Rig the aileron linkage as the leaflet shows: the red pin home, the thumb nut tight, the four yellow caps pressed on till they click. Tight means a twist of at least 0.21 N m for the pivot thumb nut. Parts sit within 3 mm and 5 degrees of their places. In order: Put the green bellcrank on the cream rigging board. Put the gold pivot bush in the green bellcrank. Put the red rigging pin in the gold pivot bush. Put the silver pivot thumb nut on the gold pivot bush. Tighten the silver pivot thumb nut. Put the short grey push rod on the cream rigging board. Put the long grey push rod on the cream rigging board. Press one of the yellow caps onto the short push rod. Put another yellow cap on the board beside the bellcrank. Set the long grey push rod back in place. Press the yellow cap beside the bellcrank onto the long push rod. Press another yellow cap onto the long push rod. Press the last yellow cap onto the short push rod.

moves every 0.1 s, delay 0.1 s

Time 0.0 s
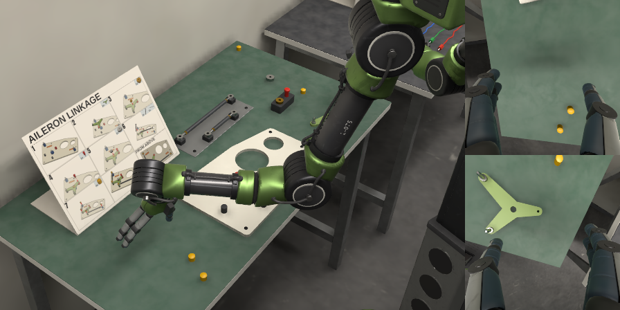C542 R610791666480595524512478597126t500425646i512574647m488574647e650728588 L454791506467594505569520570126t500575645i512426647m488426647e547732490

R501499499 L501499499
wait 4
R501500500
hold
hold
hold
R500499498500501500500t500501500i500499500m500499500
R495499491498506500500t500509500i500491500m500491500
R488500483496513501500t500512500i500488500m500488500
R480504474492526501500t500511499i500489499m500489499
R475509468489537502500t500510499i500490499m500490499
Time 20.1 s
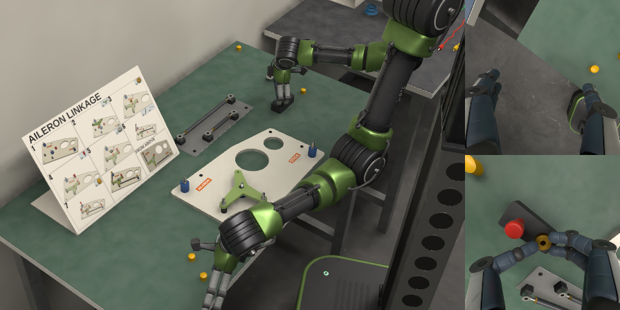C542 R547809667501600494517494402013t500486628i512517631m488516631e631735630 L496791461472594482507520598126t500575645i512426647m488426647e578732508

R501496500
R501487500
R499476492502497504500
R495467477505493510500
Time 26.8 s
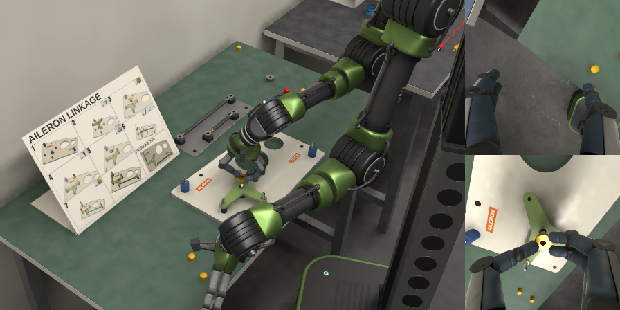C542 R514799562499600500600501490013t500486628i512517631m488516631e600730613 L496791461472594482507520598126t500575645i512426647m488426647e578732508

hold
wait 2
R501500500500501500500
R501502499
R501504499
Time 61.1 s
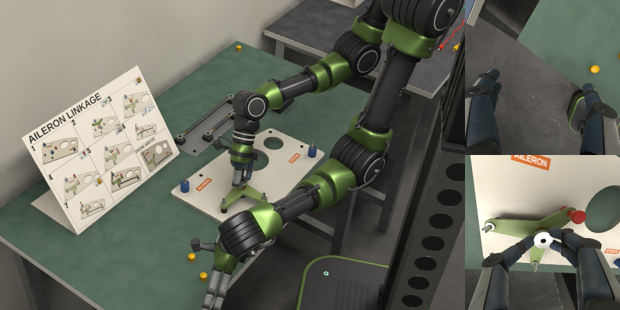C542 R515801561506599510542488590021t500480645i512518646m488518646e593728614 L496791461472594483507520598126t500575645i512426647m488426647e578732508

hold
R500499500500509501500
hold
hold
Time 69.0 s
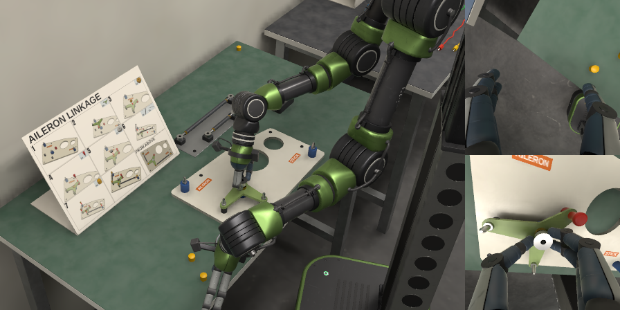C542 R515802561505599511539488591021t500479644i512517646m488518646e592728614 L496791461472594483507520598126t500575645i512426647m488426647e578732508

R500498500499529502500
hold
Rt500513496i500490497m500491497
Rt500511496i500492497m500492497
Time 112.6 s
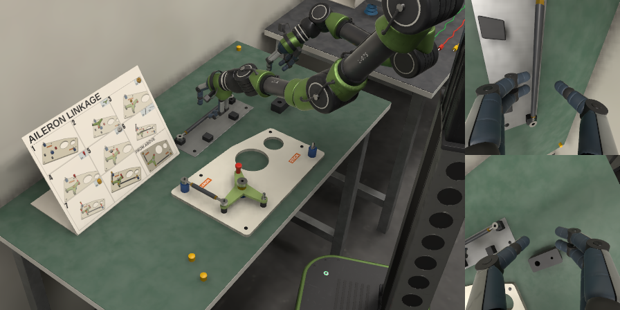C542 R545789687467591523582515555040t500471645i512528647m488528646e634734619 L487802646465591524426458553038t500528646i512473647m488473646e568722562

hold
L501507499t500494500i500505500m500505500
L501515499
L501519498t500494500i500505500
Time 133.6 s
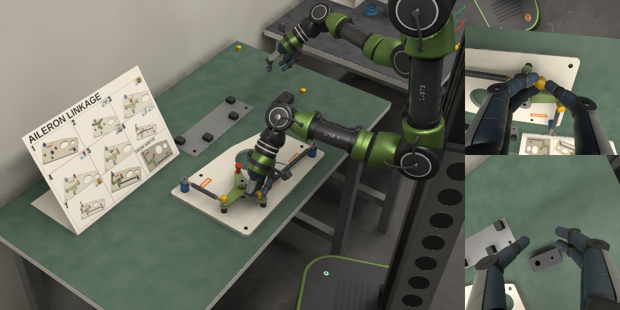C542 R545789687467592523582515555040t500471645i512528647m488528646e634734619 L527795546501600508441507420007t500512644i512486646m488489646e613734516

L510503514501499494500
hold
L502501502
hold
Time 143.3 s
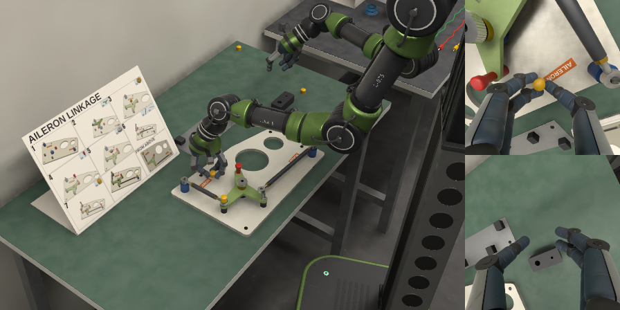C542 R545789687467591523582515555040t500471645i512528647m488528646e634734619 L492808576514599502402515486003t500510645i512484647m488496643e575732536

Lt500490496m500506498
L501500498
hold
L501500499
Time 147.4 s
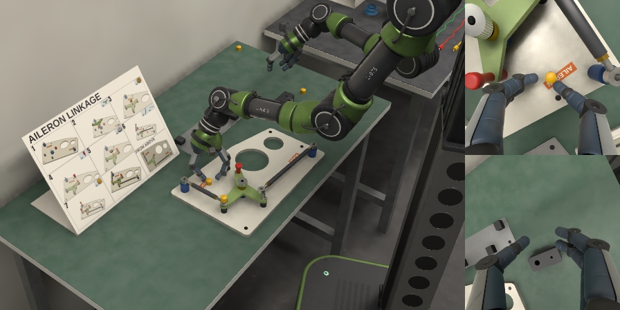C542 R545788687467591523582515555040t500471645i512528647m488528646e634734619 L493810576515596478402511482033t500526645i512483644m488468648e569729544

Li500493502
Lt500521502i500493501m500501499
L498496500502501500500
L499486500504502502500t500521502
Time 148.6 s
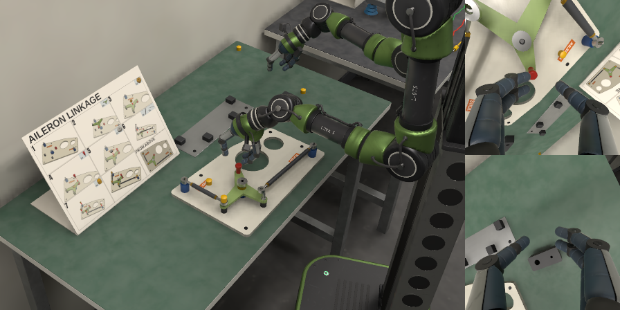C542 R545788687467591523582515555040t500471645i512528647m488528646e634734619 L516789576473595516407470520039t500529646i512473646m488473646e615733511

L573495504498529506500
L574501504497527506500
L566509502499522508500
L553516501500516508500
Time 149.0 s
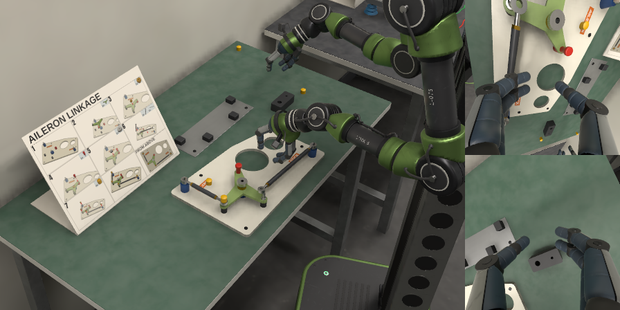C542 R545789687467592523582515555040t500471645i512528647m488528646e634734619 L540789578471593522420463548039t500529646i512473646m488473646e624725492

L535520500502511507500
L519519501502507505500
L508515501
hold
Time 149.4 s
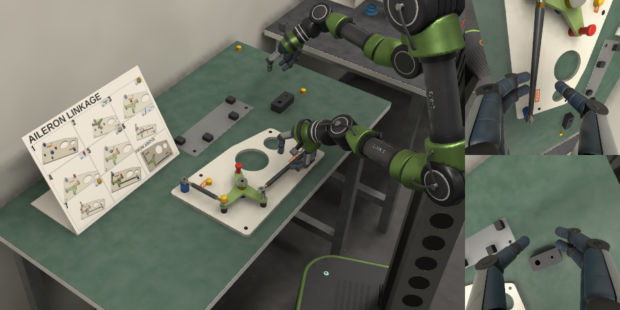C542 R545788687467591523582515555040t500471645i512528647m488528646e634734619 L548795578467590527428457555039t500529646i512473646m488473646e622723484

L502503501500501500500
hold
hold
hold
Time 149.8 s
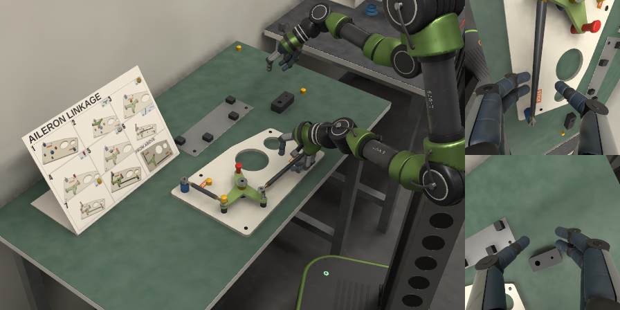C542 R545789687467591523582515555040t500471645i512528647m488528646e634734619 L549796579467590527429457556039t500529646i512473646m488473646e622723484

L501506499t500495500i500504500m500504500
L502513499
L502516499499499501500t500494500i500505500m500504500
L502514500t500494500i500504500m500504500
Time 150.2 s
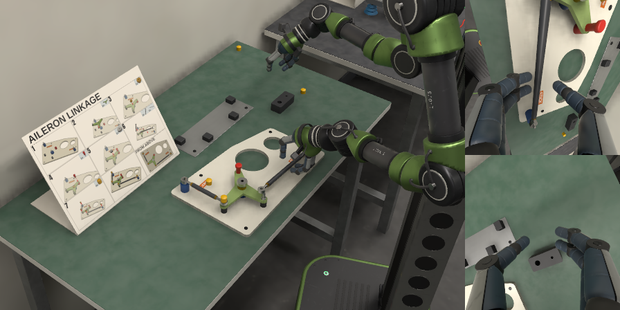C542 R545789687467591523582515555040t500471645i512528647m488528646e634734619 L549799578467590527429457556030t500524646i512477646m488476646e621723485

L502510500t500494500i500504500m500504500
L501506500t500494500i500504500m500504500
Lt500494500i500504500m500504500
L501501500t500494500i500504500m500504500
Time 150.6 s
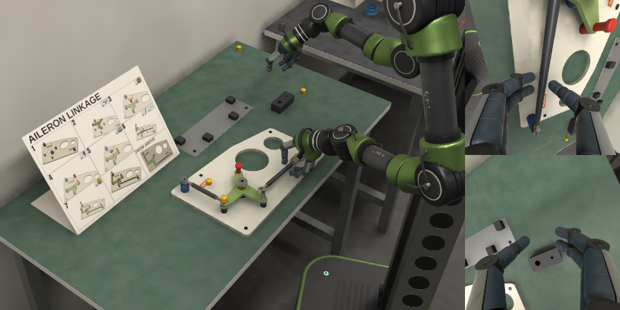C542 R545789687467591523582515555040t500471645i512528647m488528646e634734619 L549802578466590526429457556018t500516646i512481646m488481646e619724485

Lt500494500i500504500m500504500
Lt500499499i500504500m500504500
Lt500501499i500504500m500504500
Li500505500m500504500
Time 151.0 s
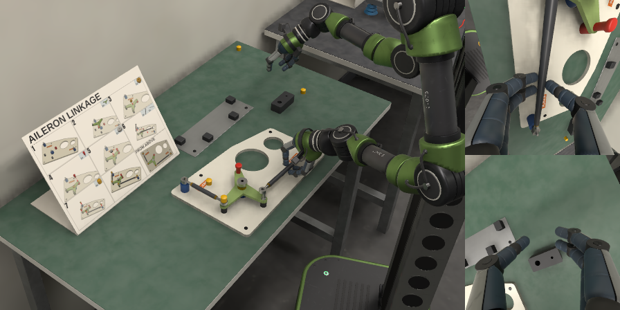C542 R545789687467591523582515555040t500471645i512528647m488528646e634734619 L550802578466590526429457556011t500514645i512486647m488485646e619724485

Lt500499500i500500499m500499500
Lt500493498i500502499m500502499
Lt500488496i500505498m500506498
Lt500487494i500509497m500509496
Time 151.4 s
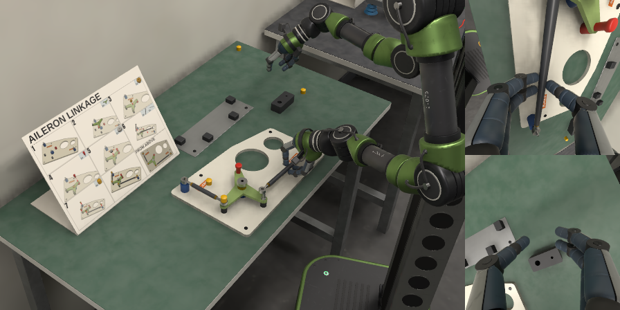C542 R545789687467591523582515555040t500471645i512528647m488528646e634734619 L550802578466590526429457556009t500512645i512486646m488486646e619724485

Lt500489495m500510496
Li500510496
L501499499501500502500
L501499499502500504500
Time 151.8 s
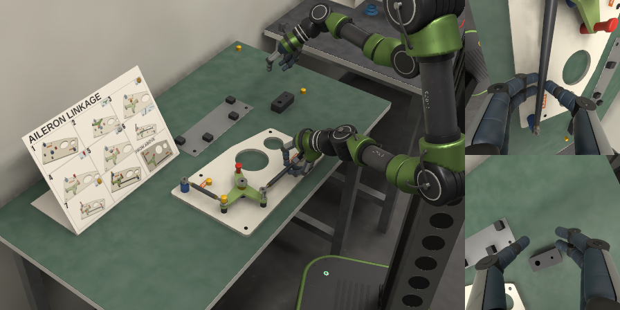C542 R545789687467591523582515555040t500471645i512528647m488528646e634734619 L550802578466590526429457556008t500511644i512486646m488486646e619724485

L501499499502501506500
L502498500503501507500
L502498499502500505500
L503498498502498503500
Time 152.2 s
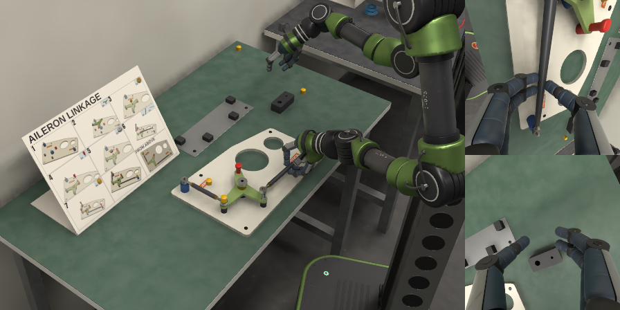C542 R545789687467591523582515555040t500471645i512528647m488528646e634734619 L550801578460587529432450555008t500511644i512486646m488486646e617723483

L503499498501497501500
L504500498500497500500
hold
hold
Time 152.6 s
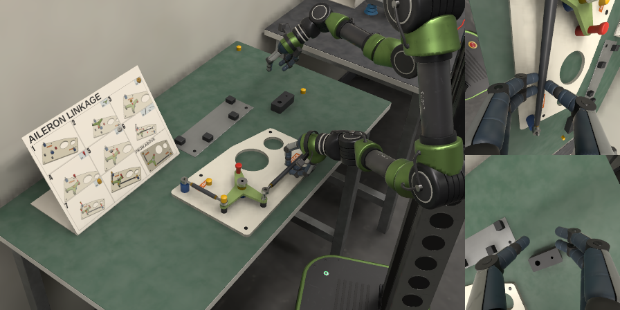C542 R545789687467591523582515555040t500471645i512528647m488528646e634734619 L551801577458586528431450552008t500511644i512486646m488486646e615723481

hold
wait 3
L500498501
hold
hold
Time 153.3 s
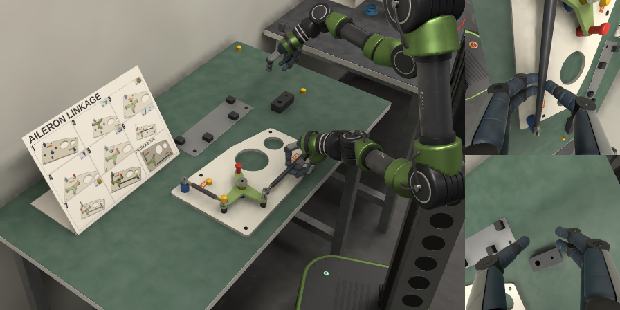C542 R545789687467591523582515555040t500471645i512528647m488528646e634734619 L551801578458587528431450552008t500511644i512486646m488486646e615723481

hold
hold
L500500500498500497500
L498500501496501494500
L498500502
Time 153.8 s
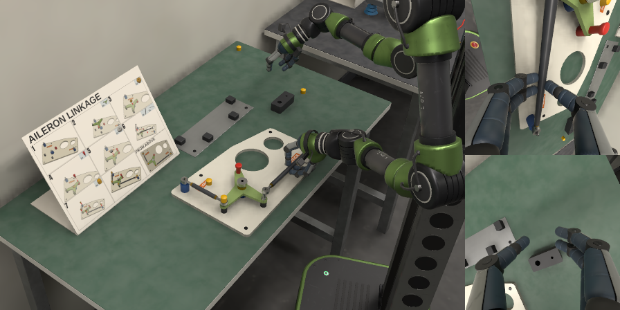C542 R545789687467591523582515555040t500471645i512528647m488528646e634734619 L550801578460588527430452553008t500511644i512486646m488486646e615723482

L499500502499501497500
L500501500501500498500
L500502499503500498500
L501504499503500498500
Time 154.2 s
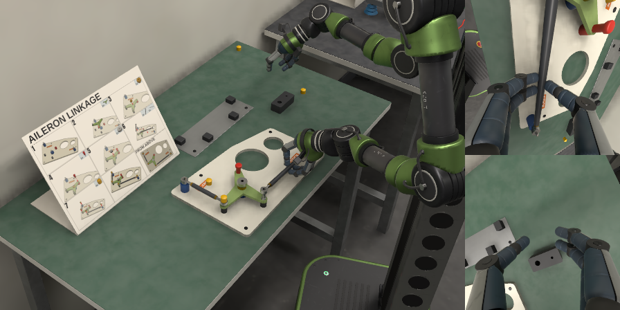C542 R545789687467591523582515555040t500471645i512528647m488528646e634734619 L550802578464590527428456554008t500511644i512487646m488486646e618724484

L501505499503500498500
L501505499503500497500
L500505500503500497500
L500503500503500498500
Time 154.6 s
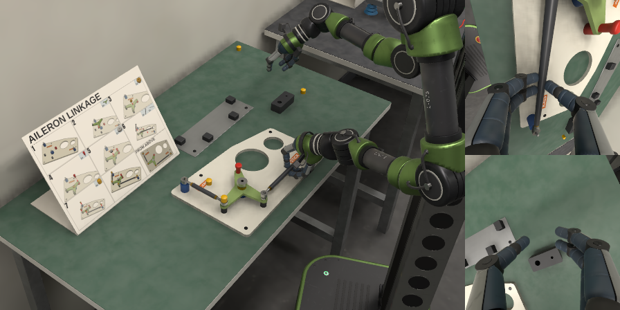C542 R545789687467591523582515555040t500471645i512528647m488528646e634734619 L550804578467590530427456552008t500511644i512487646m488486646e621724485

hold
hold
hold
hold
L500499500t500495498i500505498m500505498
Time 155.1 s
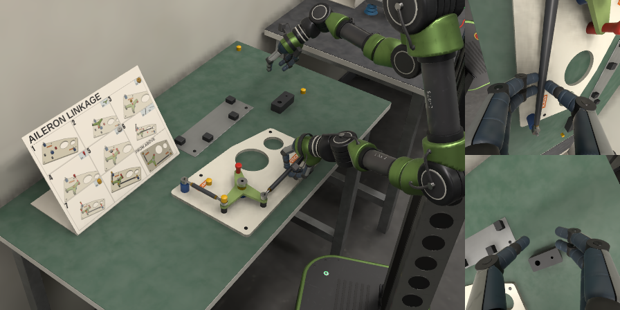C542 R545789687467591523582515555040t500471645i512528647m488528646e634734619 L550804578468589531427456551008t500511644i512487646m488486646e621724486

L500498500t500501500i500501500m500501500
Lt500501500i500499500m500499500
L501498500t500503500i500497500m500497500
L501497500t500503500i500496500m500496500
L501495499t500509501i500492500m500492500
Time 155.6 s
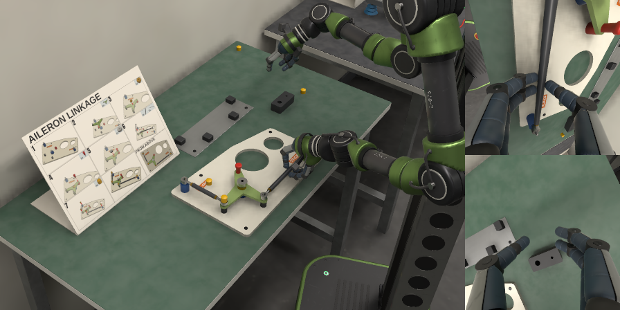C542 R545789687467591523582515555040t500471645i512528647m488528646e634734619 L550804578468589531427456551012t500513645i512484647m488484647e621723486

L501489499t500514501i500489500m500489500
L500481499500499499500
L496472499499498497500t500508500
L490466499498496495500
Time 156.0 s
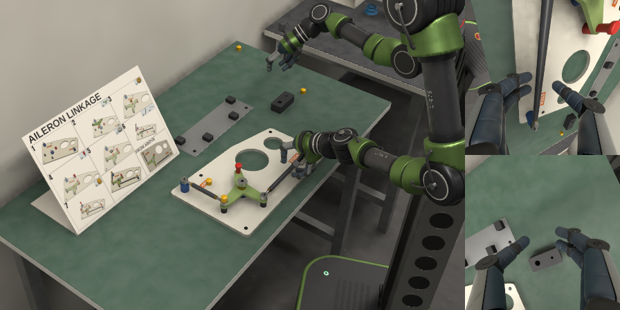C542 R545789687467591523582515555040t500471645i512528647m488528646e634734619 L550799578468590531426456551037t500527646i512473647m488473647e623722484

L479464499497494494500i500499500
L466465498497492494500
L451471496497489495500
L440479495498487498500
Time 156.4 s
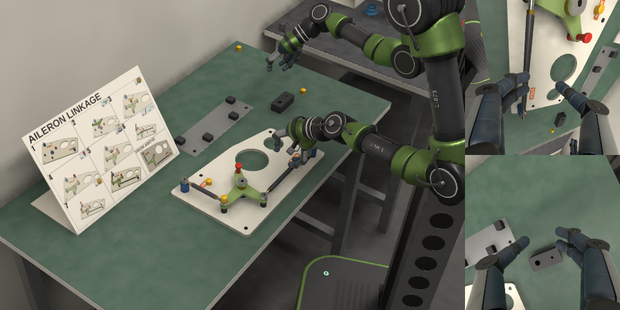C542 R545789687467591523582515555040t500471645i512528647m488528646e634734619 L542788577472592526419463546040t500529646i512472647m488472647e627725493

L433488494499485500500
L429495494500484500500
L428502493499483496500
L429509493497483490500
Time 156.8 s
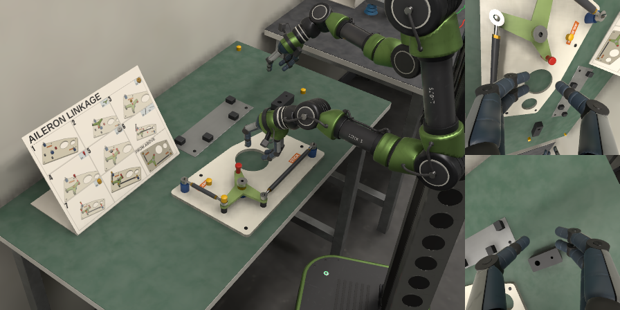C542 R545789687467591523582515555040t500471645i512528647m488528646e634734619 L519784575470593520412465531040t500529646i512472647m488472647e619732510

L432520494492484482500
L437529495490486475500
L451536497488489474500
L467539498489491476500
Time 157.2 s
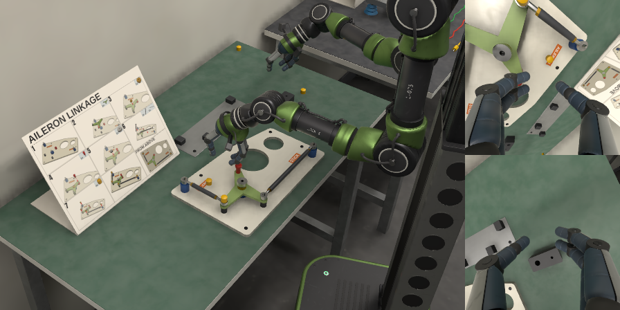C542 R545789687467591523582515555040t500471645i512528647m488528646e634734619 L496792573489599509402487516040t500529646i512472647m488472647e593735527

L484533499492494484500
L495523499495497491500
L501512499
L502505499
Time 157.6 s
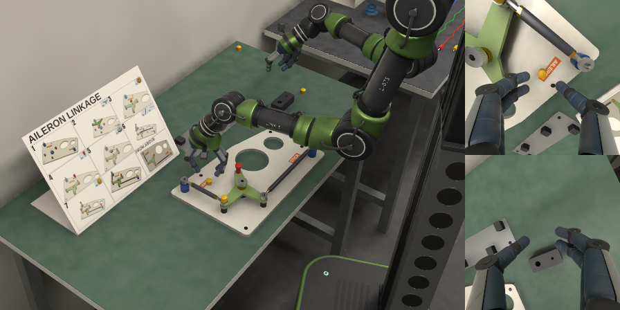C542 R544789687467592523582515555040t500471645i512528647m488528646e634734619 L490803572508600499401508510040t500530646i512472647m488472647e580733533

hold
hold
hold
hold
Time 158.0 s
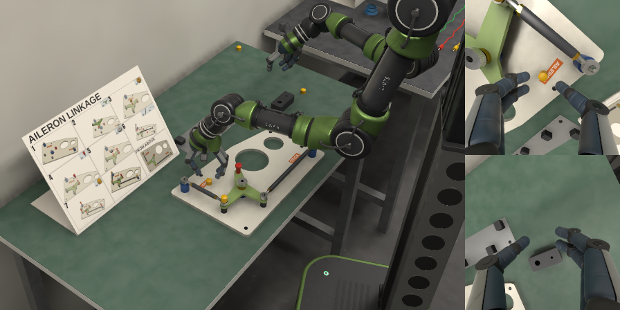C542 R545789687467591523582515555040t500471645i512528647m488528646e634734619 L490803572508600499401508510040t500529646i512472647m488472647e580733533

L500507499t500496500i500504500m500504500
L501514499500499500500t500495500i500505500m500505500
L501518499t500495500i500505500m500505500
L501516499t500495500i500505500m500505500
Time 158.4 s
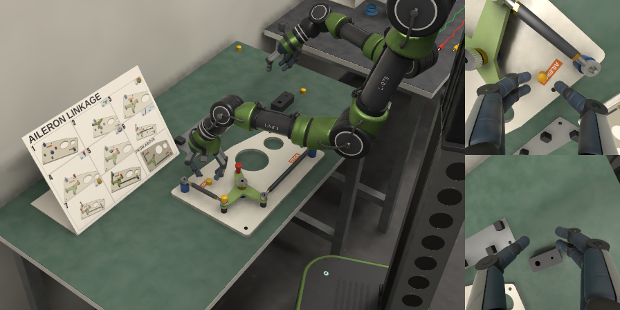C542 R545789687467591523582515555040t500471645i512528647m488528646e634734619 L490807572508600499401508510033t500526646i512476647m488476647e579733533

L500512500t500495500i500505500m500505500
L500508499t500495500i500505500m500505500
Lt500495500i500505500m500505500
Lt500495500i500505500m500505500
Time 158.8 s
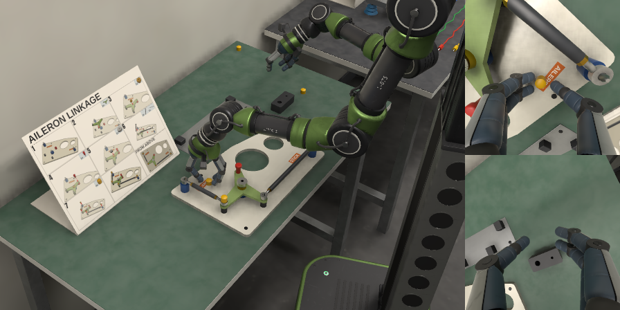C542 R545789687467592523582515555040t500471645i512528647m488528646e634734619 L490811572508600499401508509021t500520646i512481647m488481647e578733534

Lt500495500i500505500m500505500
Lt500495500i500505500m500505500
Lt500495500i500505500m500505500
Lt500500499i500505500m500505500
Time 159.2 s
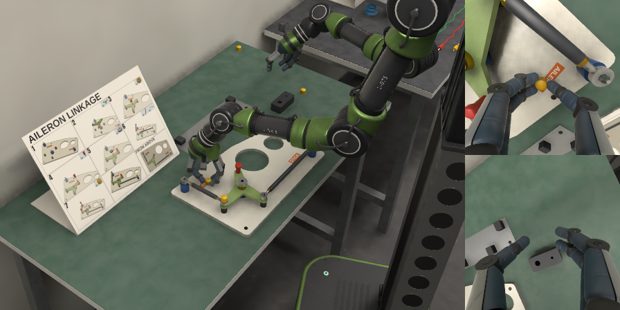C542 R545789687467591523582515555040t500471645i512528647m488528646e634734619 L490811572508600499401508509010t500514646i512487647m488487647e578733534

Lt500497499i500503499m500502499
Lt500491496i500505497m500505497
Lt500486494i500508496m500508496
Li500509496
L502494500500499501500m500509496
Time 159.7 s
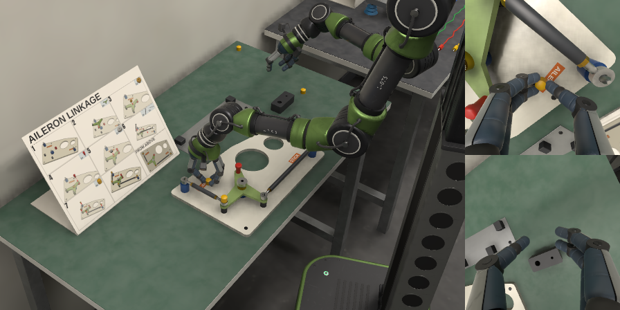C542 R545789687467592523582515555040t500471645i512528647m488528646e634734619 L490811572508600499401508509007t500512644i512488646m488488646e578733534

L503484499501496503500
L509473496503490508500t500490496
L517462490507482514500
L530461483509474518500
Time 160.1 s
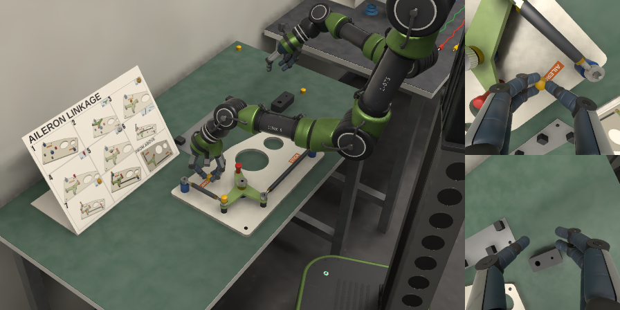C542 R544789687467592523582515555040t500471645i512528647m488528646e634734619 L491805571502600501400502503006t500511644i512488646m488488646e582733532

L540465478511468518500
L547473474510464512500
L550481471509462504500
L550488470506461494500
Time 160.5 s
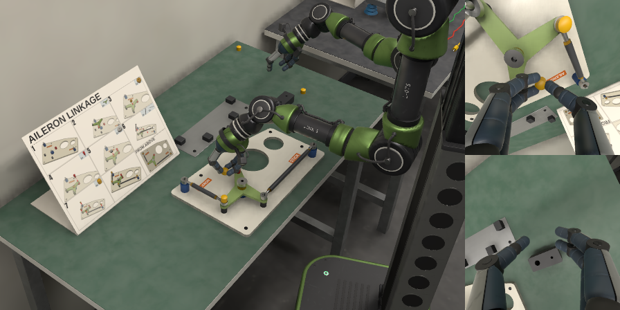C542 R545788687467591523582515555040t500471645i512528647m488528646e634734619 L506793563482598510409487460007t500512644i512488646m488488646e606735519

L550494470504462485500
L548499472501466479500
L545504474500472478500
L536509480499479482500
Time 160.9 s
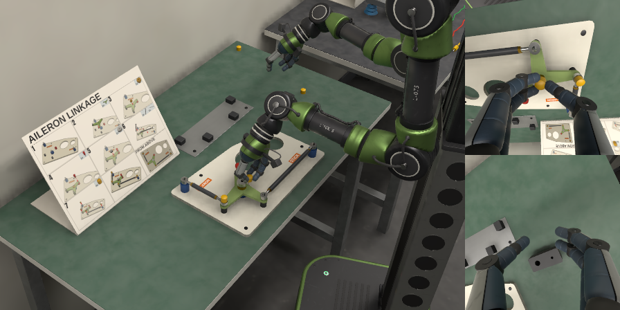C542 R545789687467591523582515555040t500471645i512528647m488528646e634734619 L521792554494599509429502429007t500512644i512488646m488488646e610734516

L524513487499487488500
L513512493499493494500
L505508497500497497500
hold
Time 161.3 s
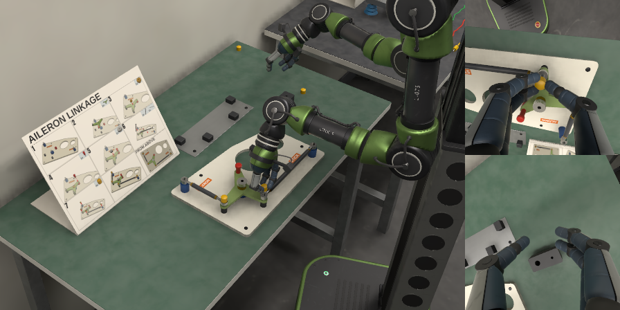C542 R545789687467591523582515555040t500471645i512528647m488528646e634734619 L529796550506599509442510419007t500512644i512488646m488488646e611734517

Li500510496
hold
hold
L501501499499500502500
L501503499498501503500
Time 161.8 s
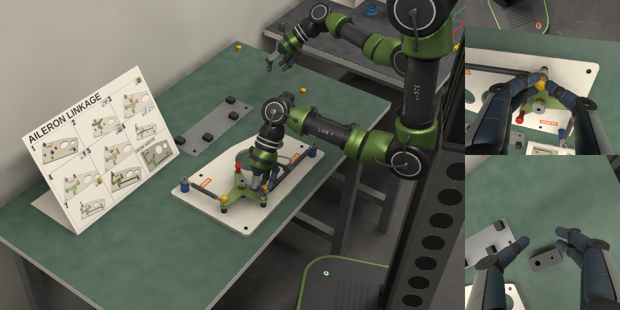C542 R545789687467592523582515555040t500471645i512528647m488528646e634734619 L529796550506599509442511419007t500512644i512488646m488488646e611734517

L501505499
L501506500
L501507500499500501500
L501508500
